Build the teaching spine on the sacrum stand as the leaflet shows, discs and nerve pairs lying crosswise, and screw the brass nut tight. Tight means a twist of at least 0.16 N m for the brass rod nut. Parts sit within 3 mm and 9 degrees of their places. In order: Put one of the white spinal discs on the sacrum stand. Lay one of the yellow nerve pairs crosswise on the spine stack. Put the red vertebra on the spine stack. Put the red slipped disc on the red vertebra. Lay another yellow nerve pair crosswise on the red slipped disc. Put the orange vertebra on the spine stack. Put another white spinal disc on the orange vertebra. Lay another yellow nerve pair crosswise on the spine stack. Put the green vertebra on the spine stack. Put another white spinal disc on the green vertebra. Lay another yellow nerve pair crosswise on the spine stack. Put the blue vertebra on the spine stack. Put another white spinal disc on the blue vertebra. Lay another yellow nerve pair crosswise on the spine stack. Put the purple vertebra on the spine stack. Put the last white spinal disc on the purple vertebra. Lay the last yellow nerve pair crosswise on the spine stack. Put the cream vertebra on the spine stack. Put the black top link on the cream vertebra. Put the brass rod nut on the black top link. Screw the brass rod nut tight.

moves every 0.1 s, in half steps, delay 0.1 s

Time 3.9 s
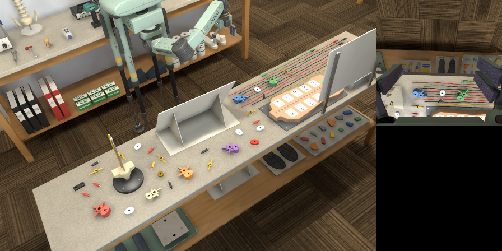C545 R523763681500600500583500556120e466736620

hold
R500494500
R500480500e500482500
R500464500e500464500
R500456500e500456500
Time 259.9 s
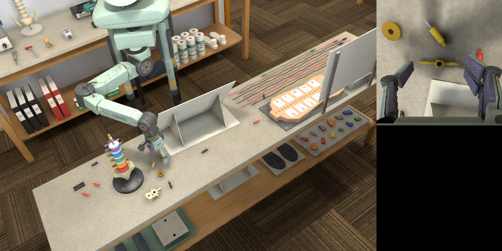C545 R429814508504600503437501577091e348744551

R500522500
R500508500
hold
hold
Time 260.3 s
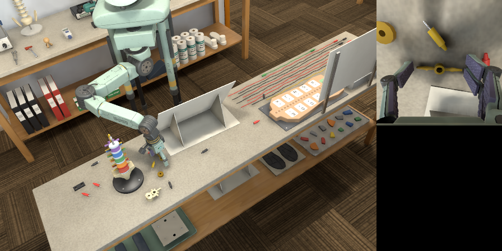C545 R429817508504600503437501577091e348745551

R500500500500500500488
hold
hold
hold
hold
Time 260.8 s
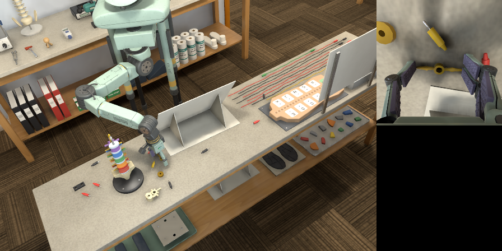C545 R429817508504600503437501577082e349745551

hold
R500502500500500500497
R500502500500500500497
R500502500500500500497
R500502500500500500497
R500502500500500500497
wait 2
R500484500
R500462498500498498500
R493428497500490498500
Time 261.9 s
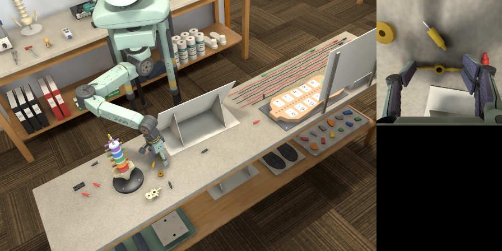C545 R429815508504600503436501577082e348743552

R487406495498480500500
R480398492498470500500
R475396489498462500500
R471392486498456500500
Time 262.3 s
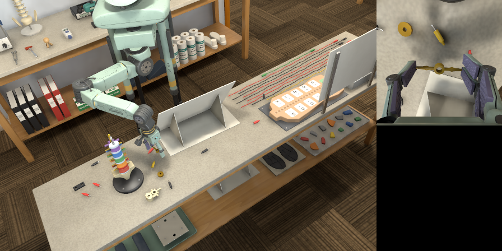C545 R425795506504600502424502565082e347733555

R471396488498456500500
R471394488498454500500e502468510
R471396488498456502500e506470507
R471396486498456502500
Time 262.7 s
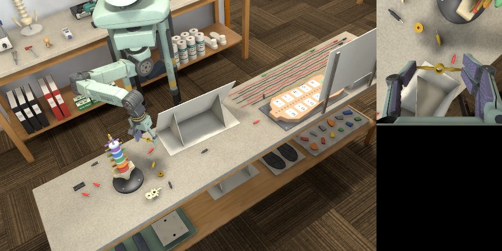C545 R419771504504600501407503536082e347726557

R471398488498456500500
R469396486498454500500
R464398485498452502500
R455410479498448502500
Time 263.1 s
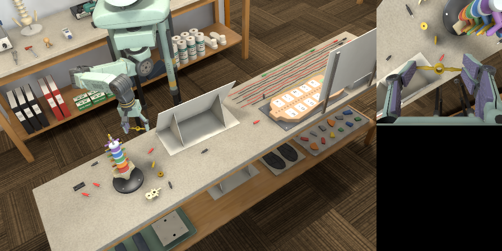C545 R412748501503600501400503502082e350718559

R442428473498446502500e511464512
R423456464498444502500e499474516
R413486463498444502500
R419512463498452502500
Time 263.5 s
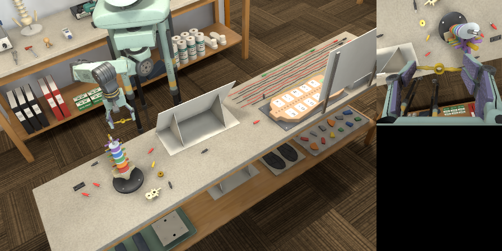C545 R398735495502600501407502462082e350714561

R437524470498466502500e484502513
R460520482498480502500e489492516
R478512490498490500500
R491506496
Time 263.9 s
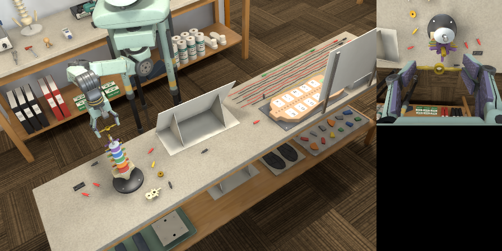C545 R386739490501600501419501442082e348715563

hold
hold
hold
R506504491503500504500
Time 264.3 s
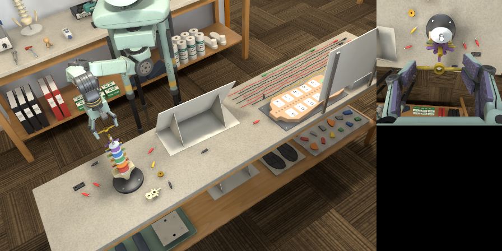C545 R386739489501600500419501441082e347715563

R512506479505500505500
R516506476505498505500
R511506482505500503500
R506508491502500502500
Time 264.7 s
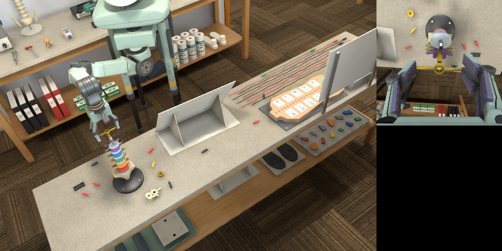C545 R388740485498600504419500441082e353714558

R504512497
R500512500
R498512500
R500516500
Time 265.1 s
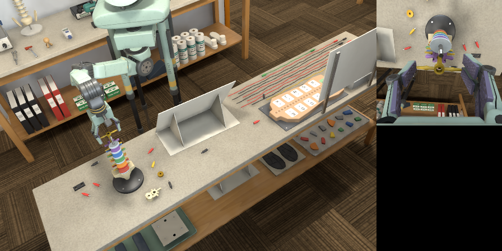C545 R388742485498600504419501441082e353716557

R500520500
R500526500
R500530500
R500532500
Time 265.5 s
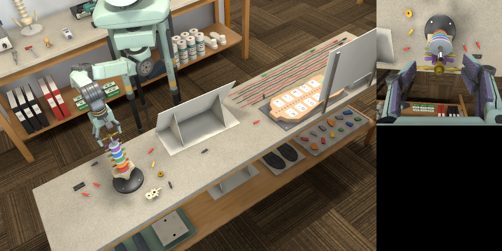C545 R388747485497600504419500441082e351718557

R500532500
R500524500
R500514500
R500504500
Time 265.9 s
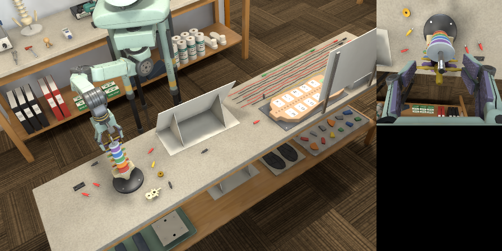C545 R388753485497600504419500441082e349721558

hold
hold
R500502500500504500500
R500500500500508500510
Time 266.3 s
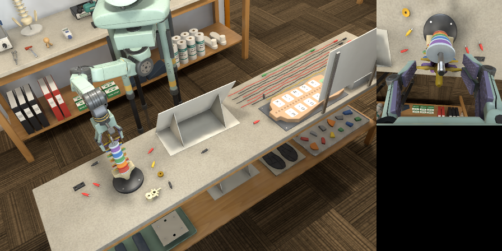C545 R388753485498600504419500442082e349721558

hold
hold
R500500500500502500500
R500498498
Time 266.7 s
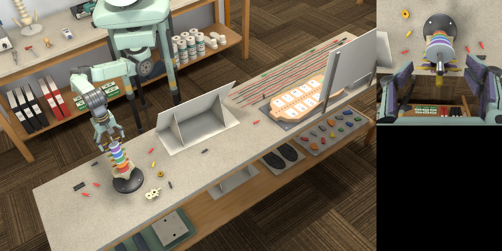C545 R388753485498600504417500444092e349721558

R503486493
R511474484
R530470455
R547478427500502500497
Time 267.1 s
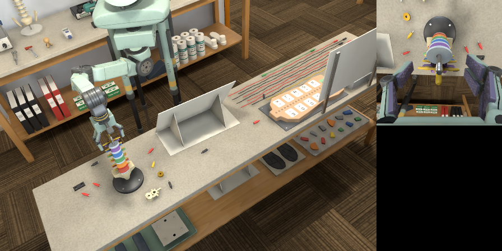C545 R391749480498600504417501445092e356718554

R557494419500512502500
R556512425496526503490
R547532448495540503500
R536550466493552504490
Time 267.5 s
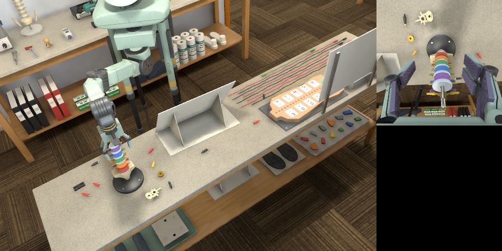C545 R402750465498600504408500460082e375719543

R532558475493558504500
R531558480492558502490
R529556482492558502500
R529558482494560501490
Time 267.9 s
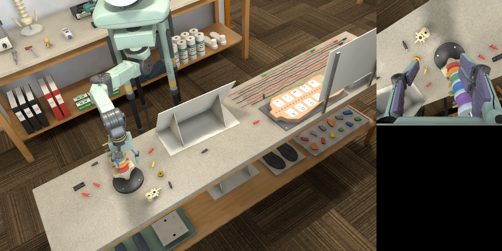C545 R409763460497600500400497503069e376724540

R531558480494558499500
R531556480494558499490
R531556482494558499500
R529556482494558499492
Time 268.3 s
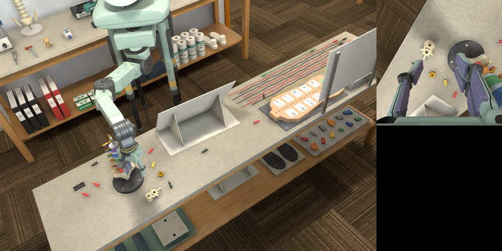C545 R416775456496600498411498546055e380730537

R525548485494550499500
R522540485494540499500
R513524491496526499500
R505512497498514500500
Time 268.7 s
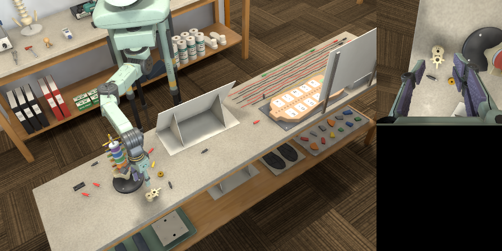C545 R420784453496600496429500570051e382733536

R502504498
hold
R500500500
hold
hold
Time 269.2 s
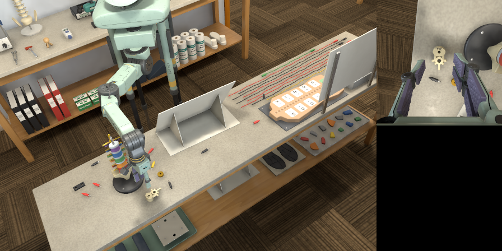C545 R420785453495600495430500572051e382734536

R502500500e504486501
Re507470505
Re510458508
Re512456510
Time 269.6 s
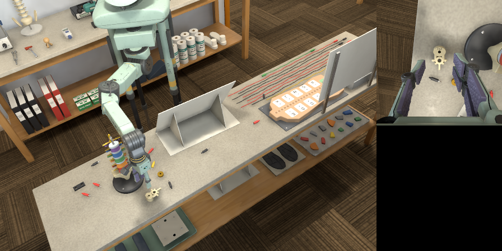C545 R420785453495600495430500572051e384728537

Re516458509
Re518462509
Re522462510
Re524466509
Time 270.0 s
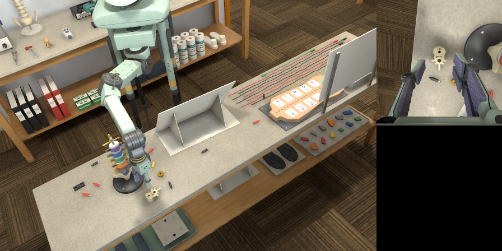C545 R420785453495600495430500572051e388720539

Re526468509
Re528470509
Re530472508
Re524480505
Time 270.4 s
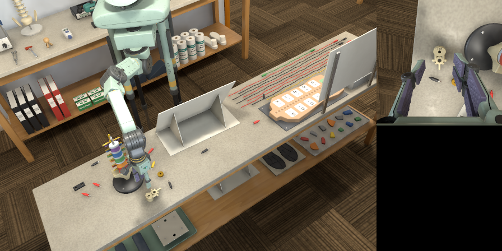C545 R420785453495600495430500572051e394713540

hold
hold
hold
R500522500
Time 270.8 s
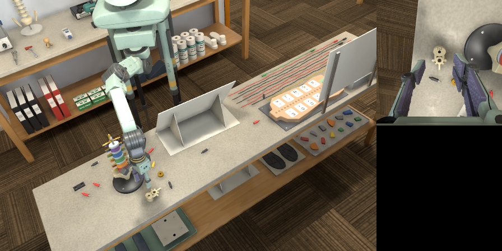C545 R420785453495600495430500572051e395712541

R500548500e484524491
R500572500e473542485
R500580500500502500500e468552484
R500566500e473548487
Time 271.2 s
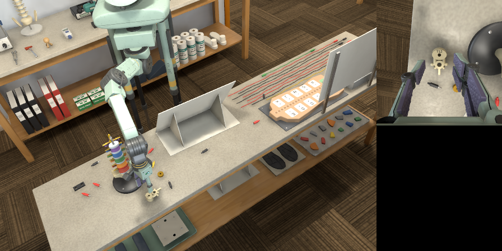C545 R420799453495600496431500572051e391720538

R500540500e482532491
R500518502e489518496
R500506500e496504501
hold
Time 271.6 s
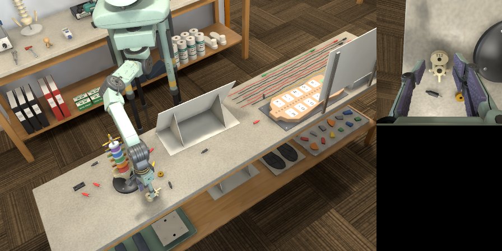C545 R420804453495600495431500572051e388725537

hold
R500512500e493514497
R498526500e488528492
R498538500e486534493
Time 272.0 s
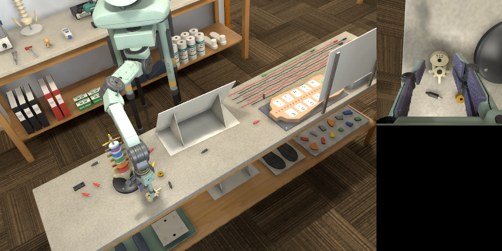C545 R420807453495600495431500572051e387728536

R500538500e488534492
R502530500
R500518498
hold
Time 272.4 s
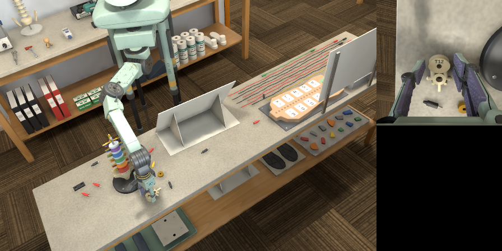C545 R420813452495600495431500572051e385733535

hold
R500500500500500500483
hold
hold
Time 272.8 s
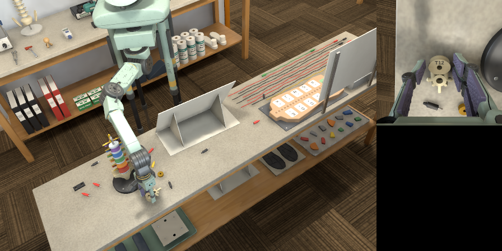C545 R420813452495600495431500572044e386733535

hold
hold
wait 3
R500482502
R500458502502498500500
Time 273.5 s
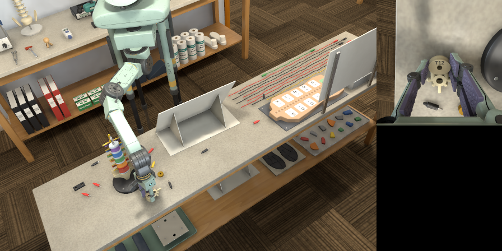C545 R420813452495600495431500572037e385732535

R496426503502490500500
R493406506502478500500
R488392511502466500500
R485388515504456499500
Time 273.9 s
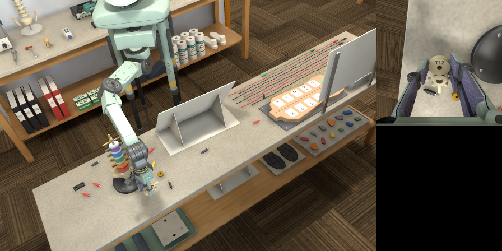C545 R419796453496600496423500564037e384723538

R483390516504452499500
R484392513504452501500e495472513
R483390516504452501500e496476511
R483392516504452499500
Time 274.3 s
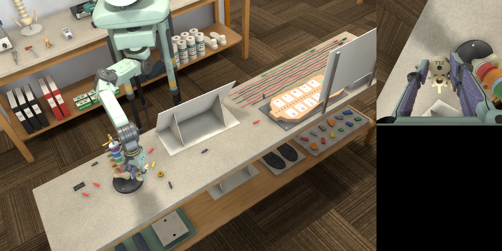C545 R416772457497600497406498533037e381716542

R483390516504450499500
R483392516502452502500
R481394518502450500500
R476394523504448499500
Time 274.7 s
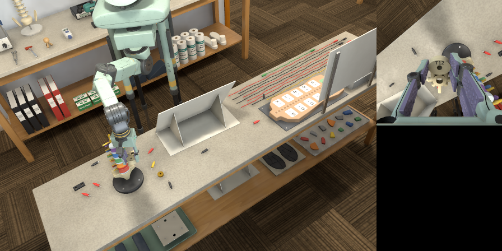C545 R412748460498600498400498496037e384709545

R462410534504446499500
R450428545502444500500
R434460558502454500500e421476543
R431494563502468500500e402490548
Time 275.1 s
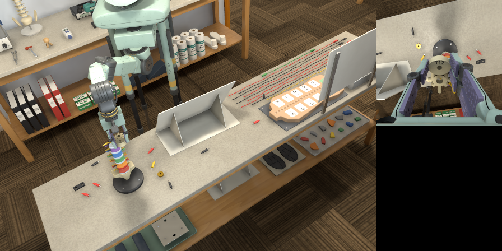C545 R403730469500600499410499457037e376702551

R443512550502484500500e415500544
R462516536e440508526
R482516520e465514509
R493512506502500500500e485516499
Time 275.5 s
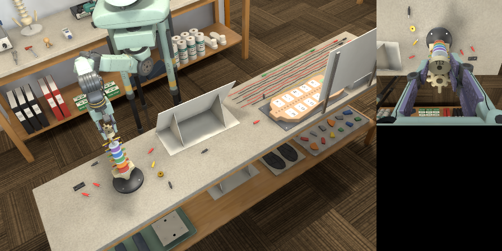C545 R392732479500600499415499448037e362703558

R498510500
R500510500
R500510500
R500508500
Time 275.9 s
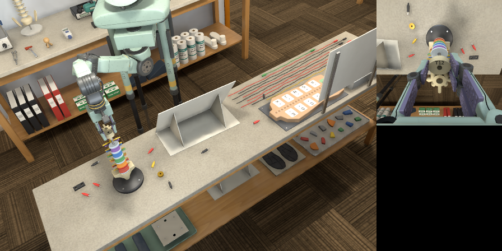C545 R392734479500600500415500448037e361705558

R500506500
R500502500
hold
hold
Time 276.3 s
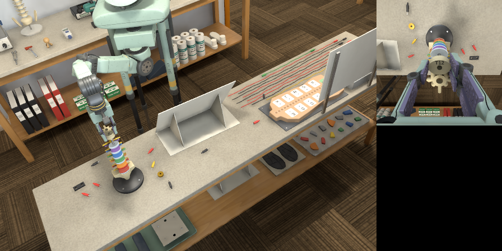C545 R392735479500600500415500448037e361705558

R500508500
R500516500
R500526500
R500532500
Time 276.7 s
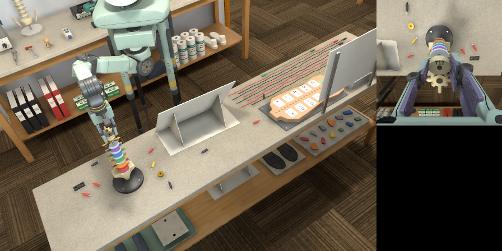C545 R392738479500600500415500448037e359706558

R500530500
R498524500
R500522500
R500522500
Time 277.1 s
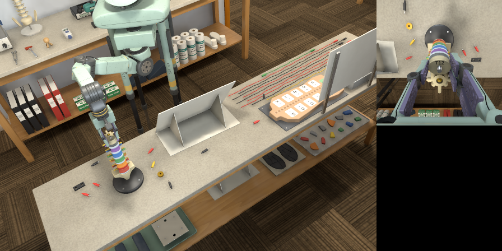C545 R392744479500600500415500448037e357708559

R500516500
R500508500
hold
hold
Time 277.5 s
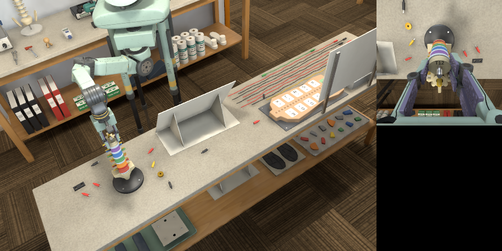C545 R392747479500600500415500448037e356709559

R500502500500500500515
R500502500500500500512
hold
hold
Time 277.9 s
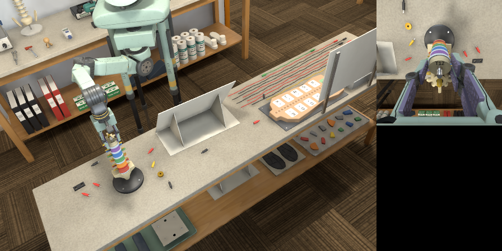C545 R392747479500600500415500448048e356709559

hold
hold
R502490498
R506476491
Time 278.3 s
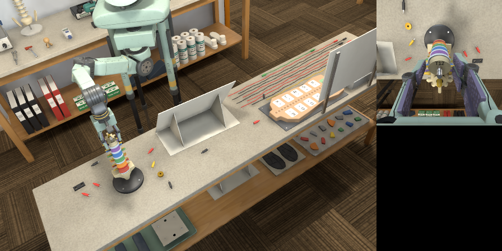C545 R392746479500600500415500448050e356709558

R518468470
R536470438500502500500
R521498434500514500503
R477540456500534500500
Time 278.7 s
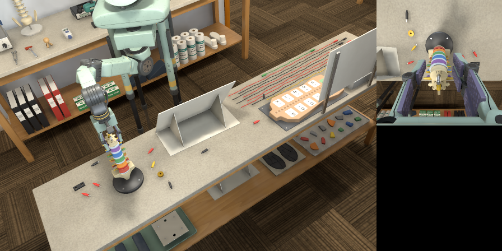C545 R397741469500600501413501451050e370710550

R433568481498550500496
R415576495498554500500
R419574502500550500493
R421576504500550500500
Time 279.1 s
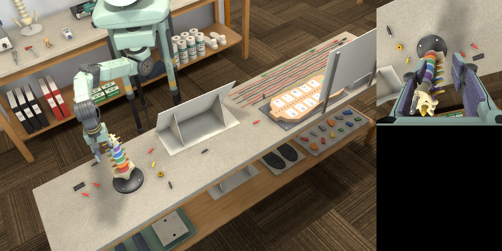C545 R381757467500600500401500487045e360716552

R420576506500550500500
R418576508500552500500
R418576508500552500496
R420576510500550500500
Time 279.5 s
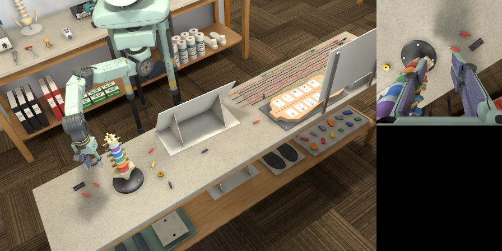C545 R363773468500600500403500525042e349722557

R419576512500550500500
R419576514498552500500
R420576516500552502497
R422576516500550502507
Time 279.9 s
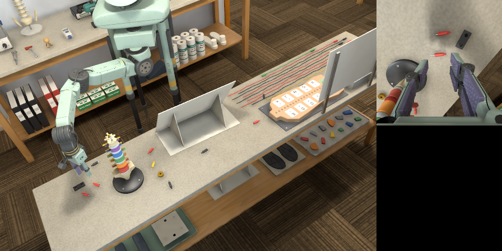C545 R346790472500600500420500560038e341729562

R427572515500546500500
R437558513498540500500
R457540509498528500500
R475524505500516500500
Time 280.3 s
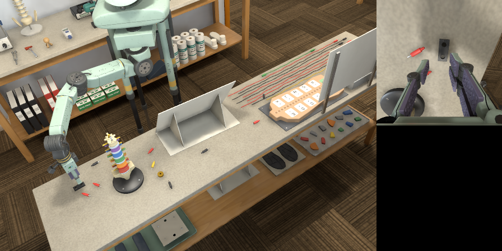C545 R333803474500600500441501581038e337735565

R488512502500508502503
hold
R500498500500500500496
hold
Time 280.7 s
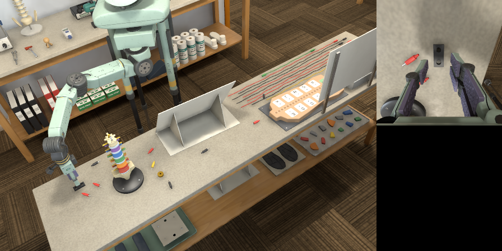C545 R331804475500600500444500583040e337736565

R500500500
hold
hold
hold
R500516498
